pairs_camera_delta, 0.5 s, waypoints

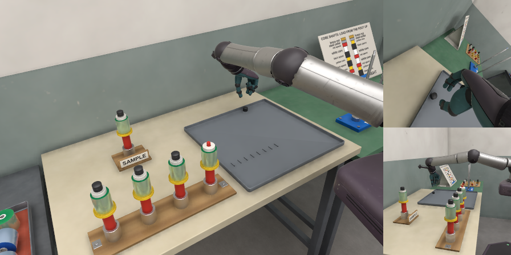R 227 -147 1200, 8 84 53, 85 -33 41, 29, tips 15 25 124, 24 69 125, 7 69 125, -10 40 66, -21 39 60. Base. Camera 628, -7 -84 -53

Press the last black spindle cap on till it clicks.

position x=+6 y=+25 z=+24 rotation rx=+0.5 ry=+3.4 rz=+2.5 grip=+1 thumb thumb_x=-1 thumb_y=+0 thumb_z=+0 index index_x=+0 index_y=+1 index_z=+0 middle middle_x=+0 middle_y=+0 middle_z=+0 ring ring_x=+0 ring_y=+0 ring_z=+0 little little_x=+1 little_y=+0 little_z=+0
